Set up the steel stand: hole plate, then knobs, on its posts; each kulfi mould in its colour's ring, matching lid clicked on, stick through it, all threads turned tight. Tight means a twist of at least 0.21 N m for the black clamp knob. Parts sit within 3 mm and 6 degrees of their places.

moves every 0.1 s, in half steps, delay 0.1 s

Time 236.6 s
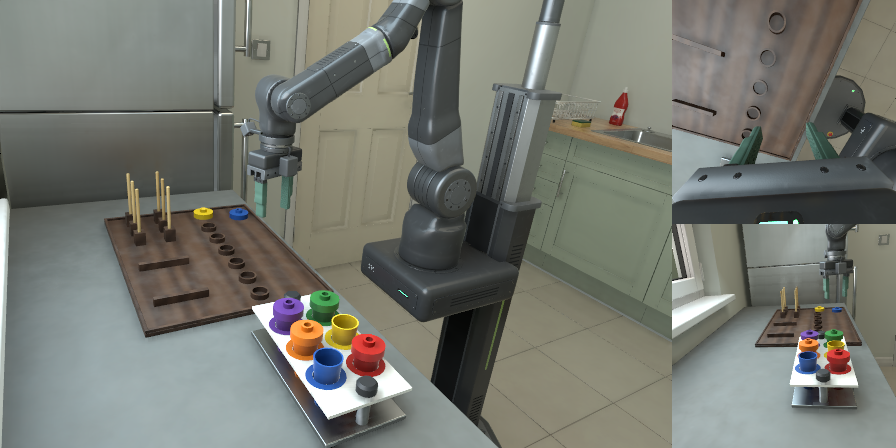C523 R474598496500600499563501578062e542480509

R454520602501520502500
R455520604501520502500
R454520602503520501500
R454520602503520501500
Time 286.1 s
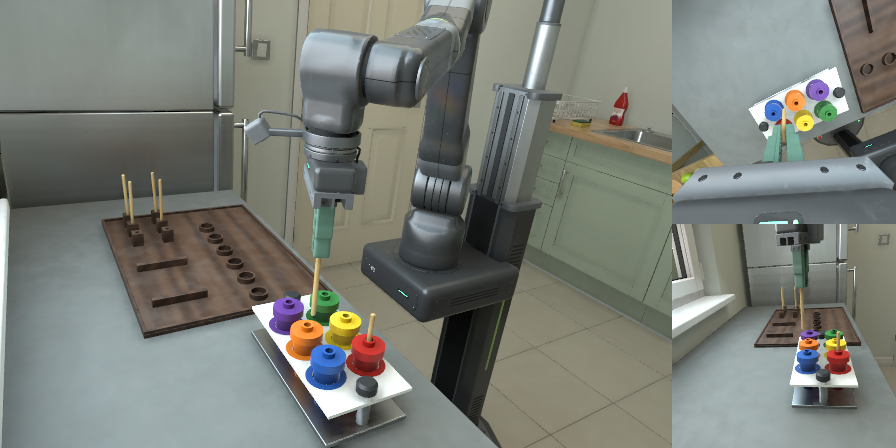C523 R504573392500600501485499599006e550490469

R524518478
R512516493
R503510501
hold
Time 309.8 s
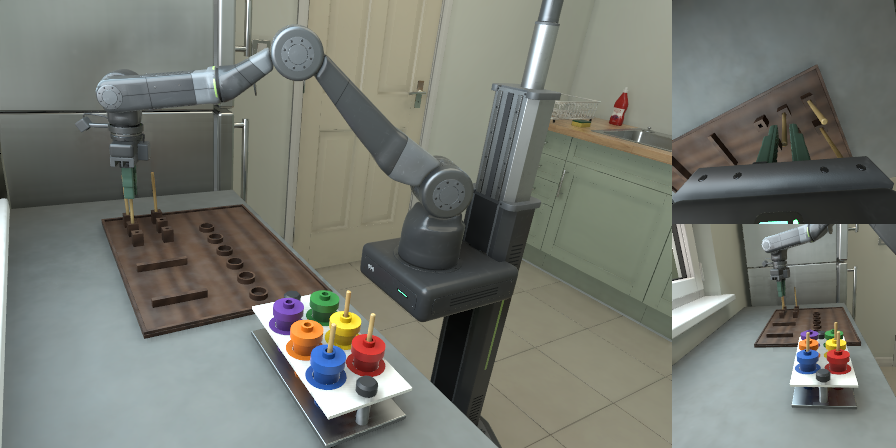C523 R394605514500600500486500599006e483519508

hold
hold
R503488501
R503472501
R503448498
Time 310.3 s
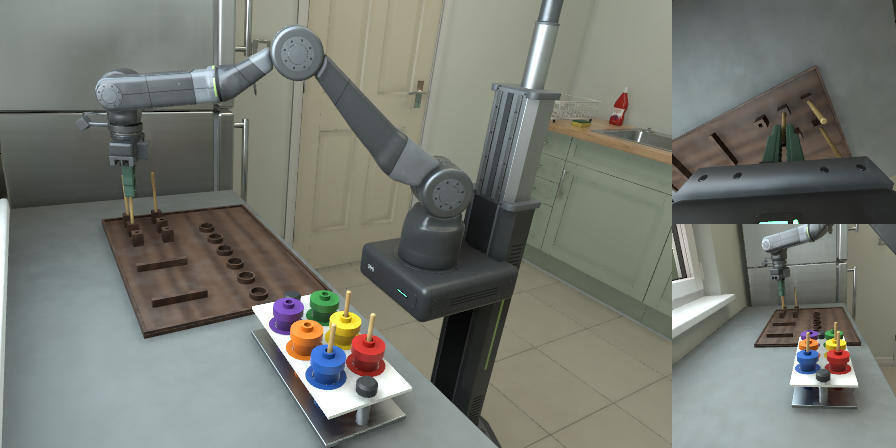C523 R394602514500600500486500599006e483518508

R504426495
R519412484
R533408469
R551420449
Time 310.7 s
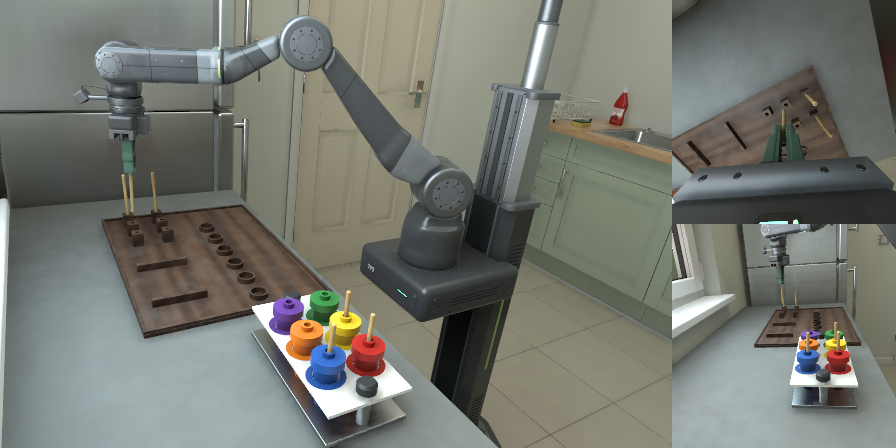C523 R397585510500600500486500599006e489511507

R563436437
R571454427
R576466424
R577476422
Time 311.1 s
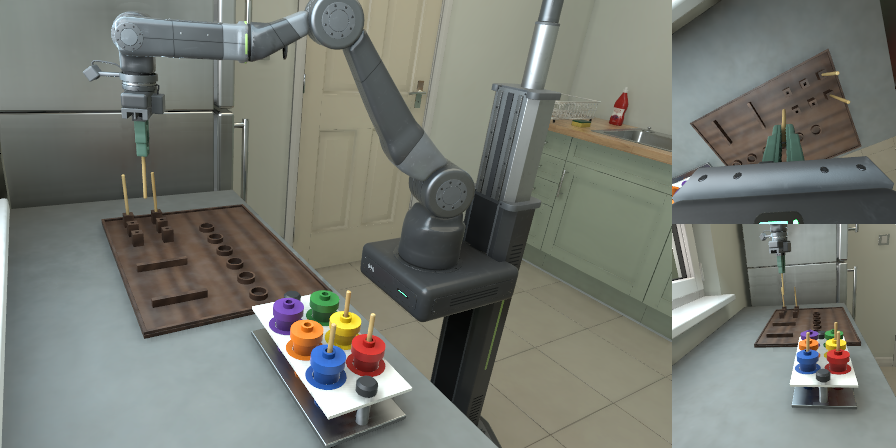C523 R412575495500600500486500599006e503500502

R578482421
R578488421
R578492421
R578494421
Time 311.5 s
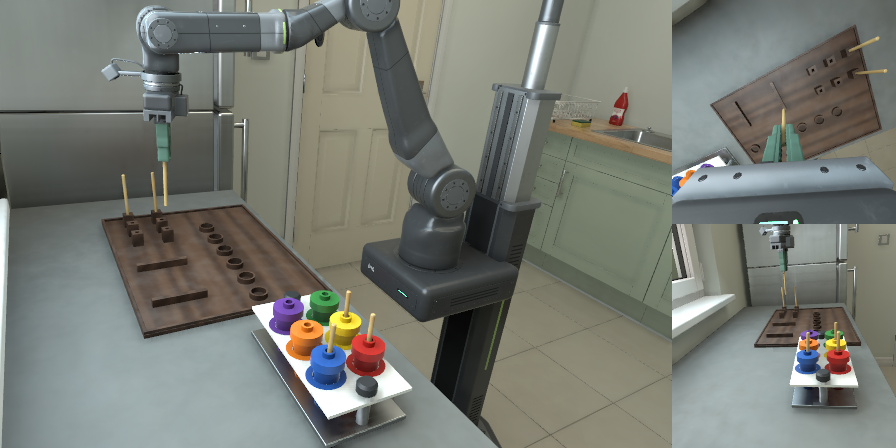C523 R428572478500600500486500599006e517492497

R578496421
R578496421
R578496421
R578496421
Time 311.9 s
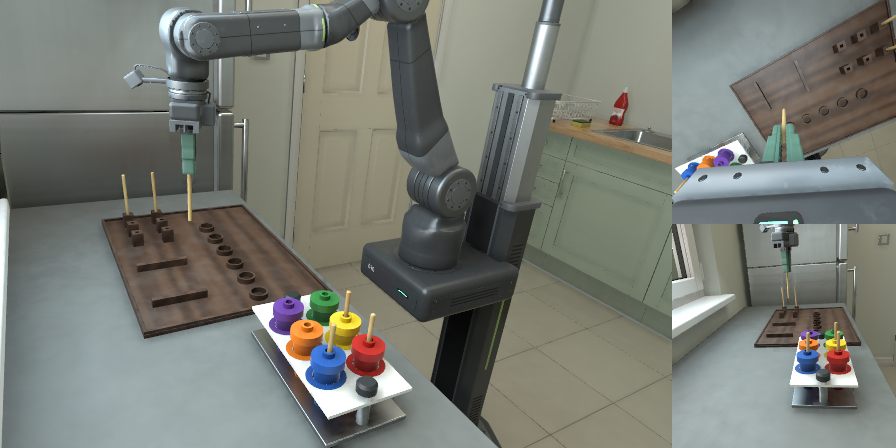C523 R445571460500600500486500599006e528487493

R577498422
R577498422
R579498422
R579496422
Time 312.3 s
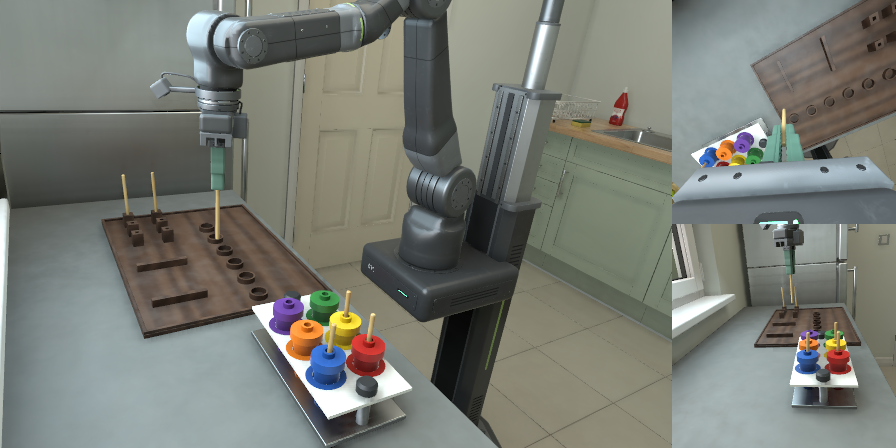C523 R463571441500600501486499599006e537485490

R578496423
R577496422
R577496422
R577498422
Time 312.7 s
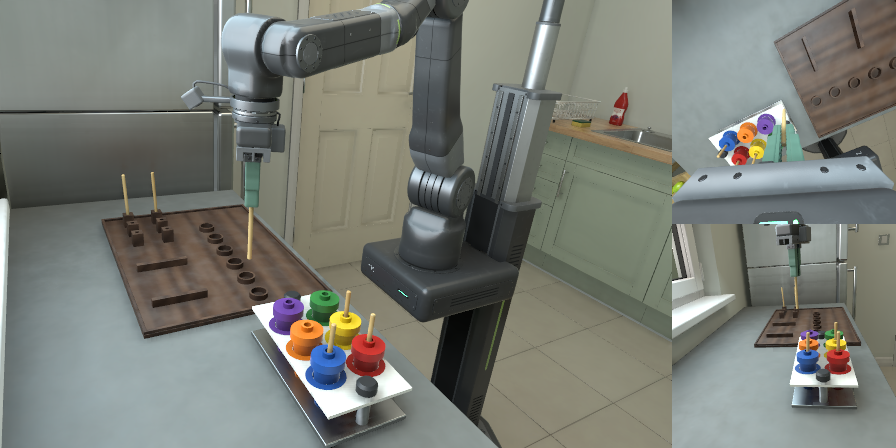C523 R478571426500600501486499599006e543485485

R578498423
R574502425
R568506431
R556516446
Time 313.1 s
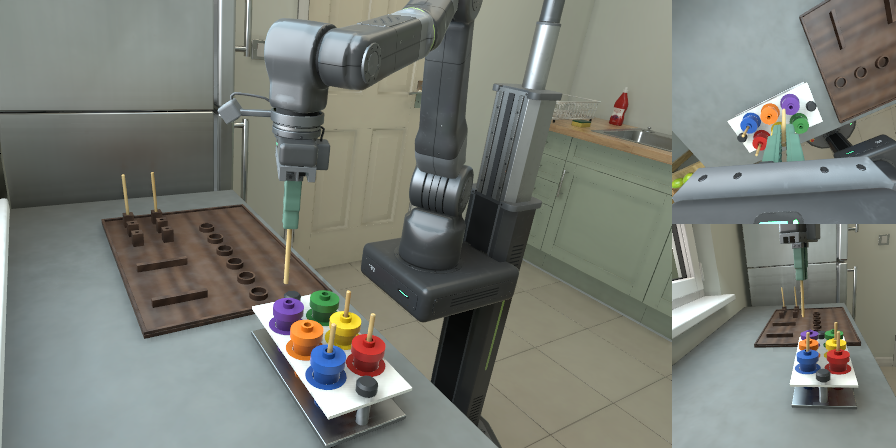C523 R494571409500600501486499599006e548486479

R540522462
R523522479
R509516492
R503508501
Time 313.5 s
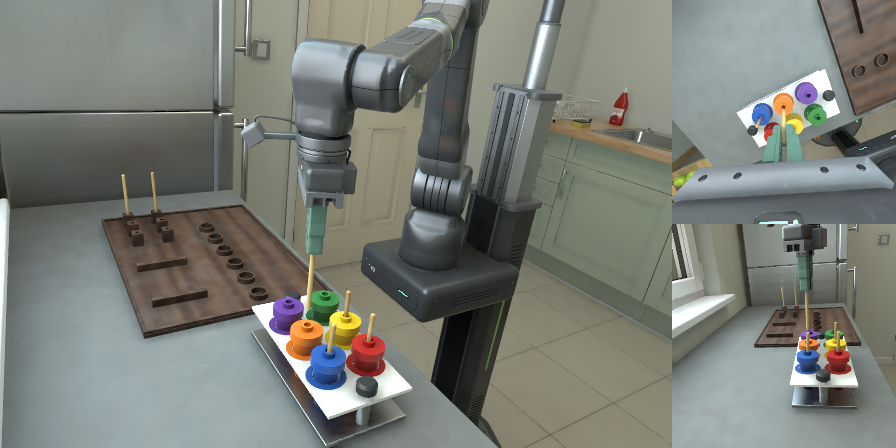C523 R499576403500600500486500599006e549487475

hold
hold
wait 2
R500500504
R499500505
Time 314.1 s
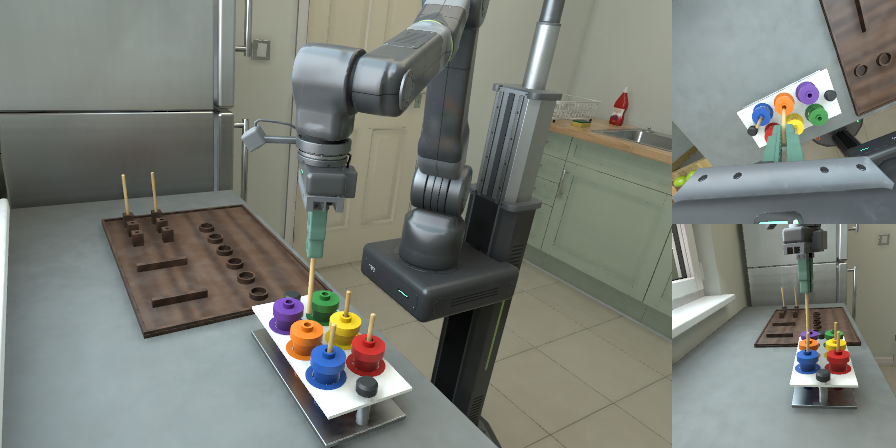C523 R499577403500600500486500599006e549487475

hold
R500498504
hold
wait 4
R501508502
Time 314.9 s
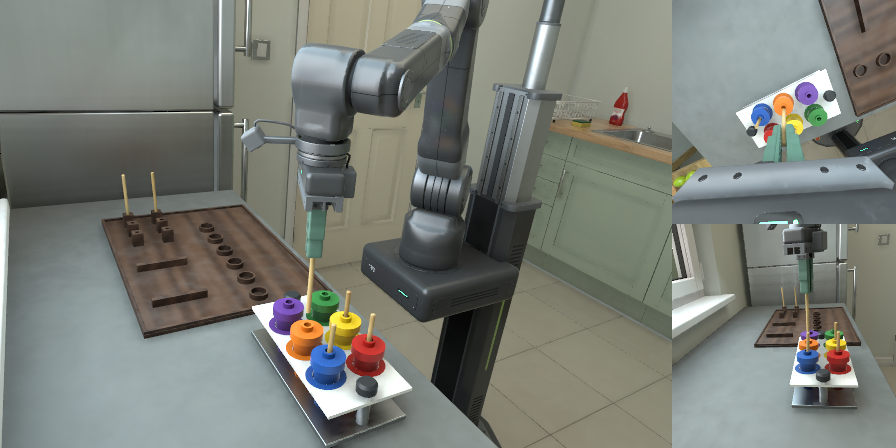C523 R499577403500600500486500599006e549487475

R501520502
R501528502
R501534502
R501546502
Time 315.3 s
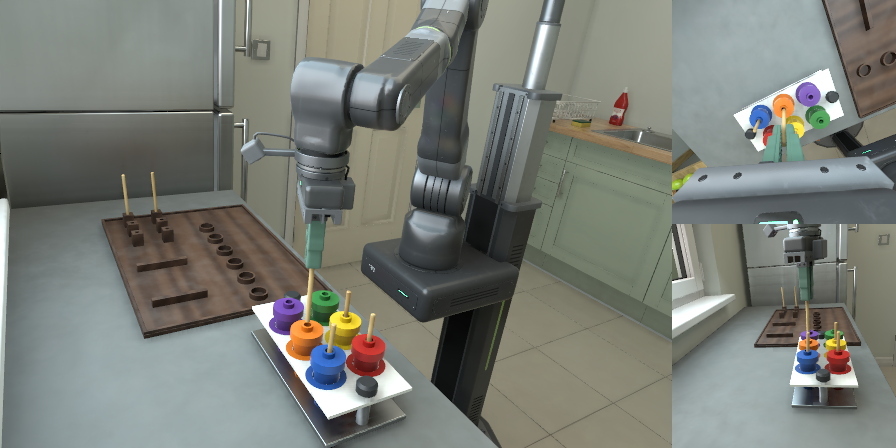C523 R499583403500600500486500599006e548488473

R499558503
R499564503498500501500
R502564503
R502552503
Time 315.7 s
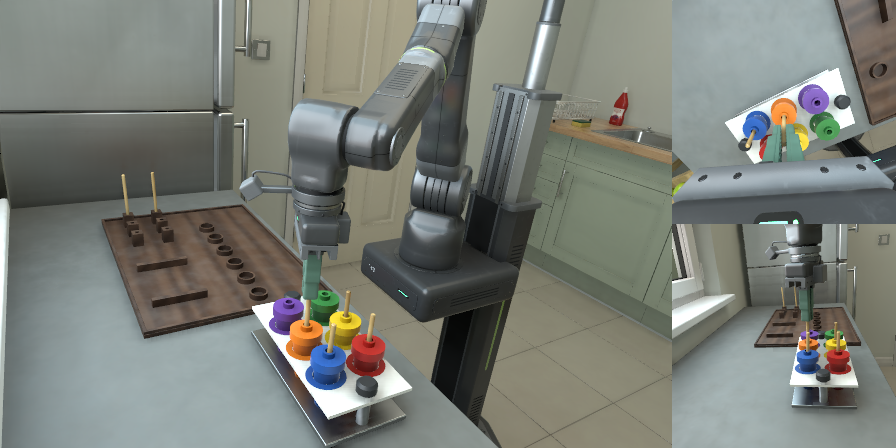C523 R499596403500600500486500599006e546491469

R501540502
R499526503
R499516503
R499506503
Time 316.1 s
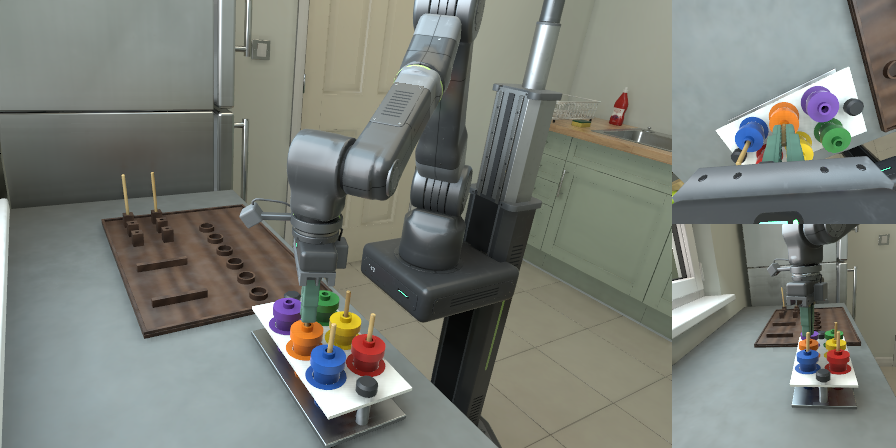C523 R499603403500600500486500599006e545493466

R502502503500500500520
hold
hold
hold
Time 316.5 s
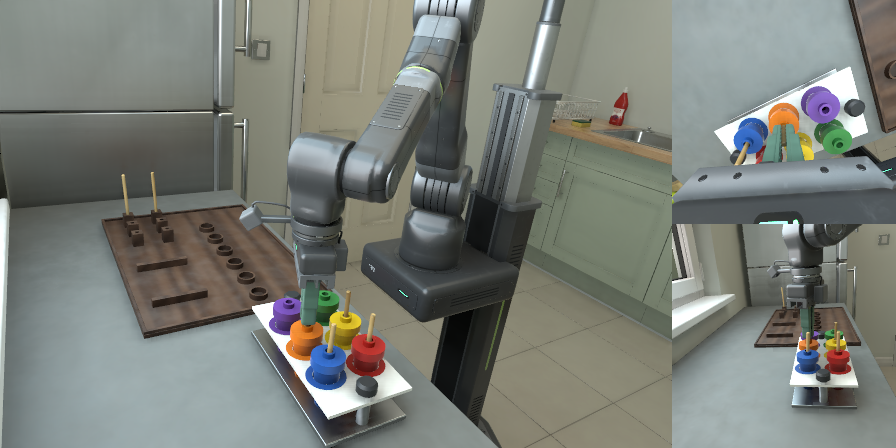C523 R499603403500600500486500599006e545493466

hold
hold
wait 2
R501486502
R499470503
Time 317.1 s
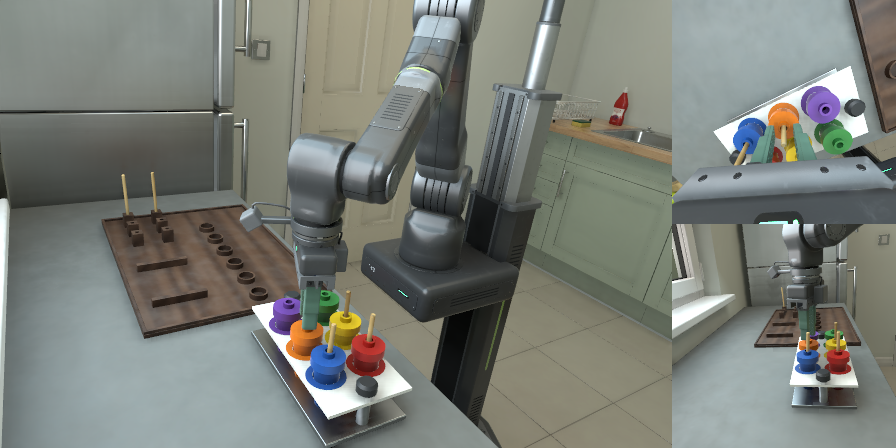C523 R499604403500600500486500599026e545493466

R497446507
R492428514
R476426538
R456436563
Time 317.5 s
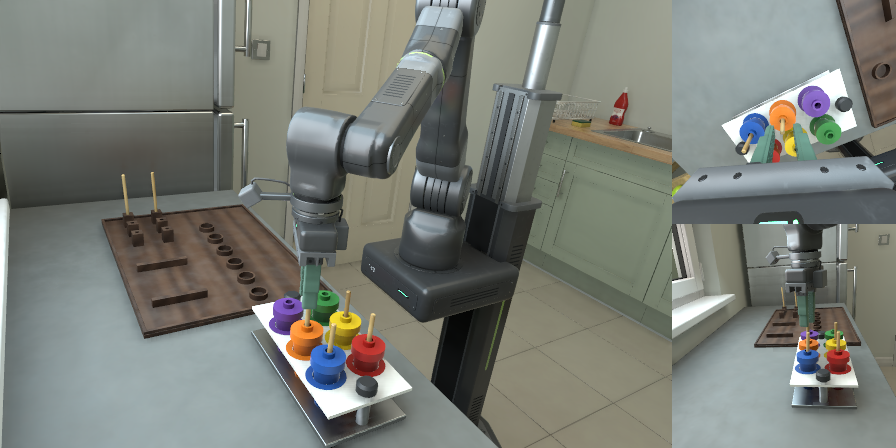C523 R498591405500600500485500599026e546489473

R442452582
R436470587
R432484589
R433492591
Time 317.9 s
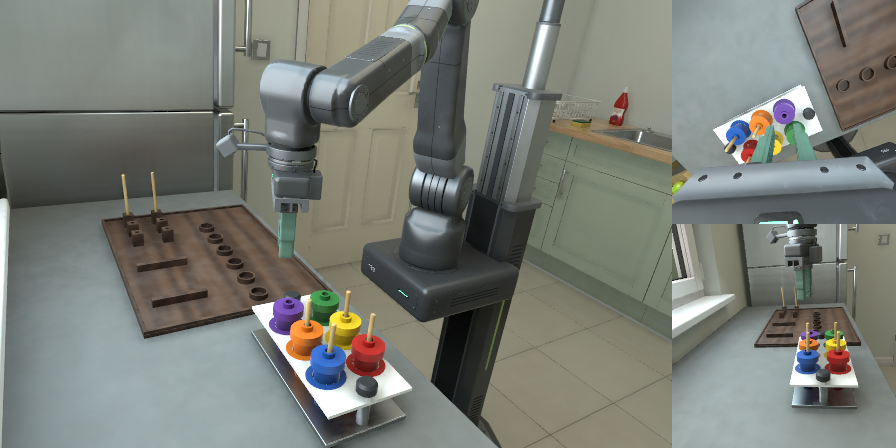C523 R485583422500600500486501599026e544485483

R432496592
R432500592
R433502591
R433502591
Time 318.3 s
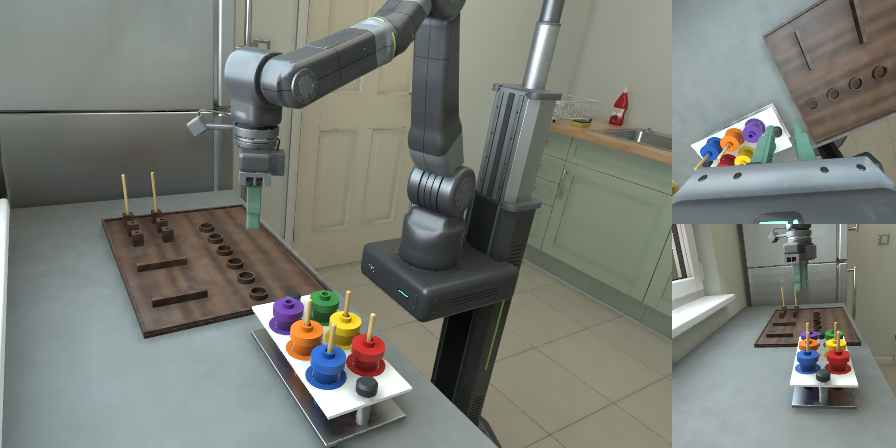C523 R470582442500600499485501599026e539484490

R433502591
R432502589
R432502589
R433502591
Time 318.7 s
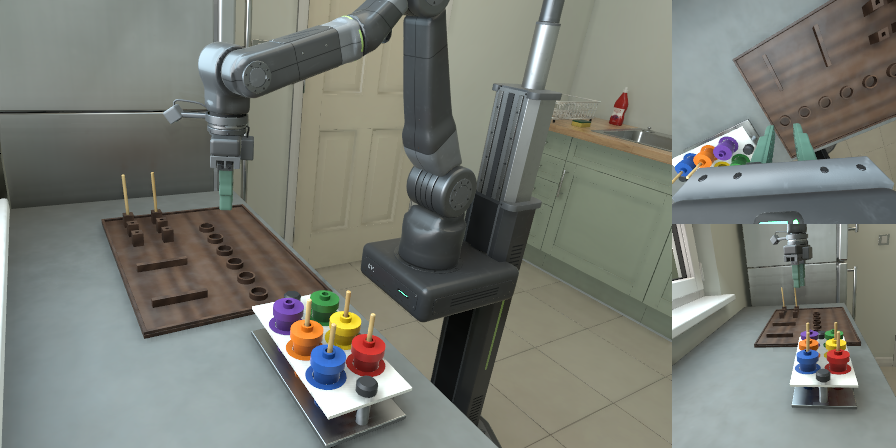C523 R455583461500600499485501599026e531486495

R433502591
R433502591
R433502591
R433502591
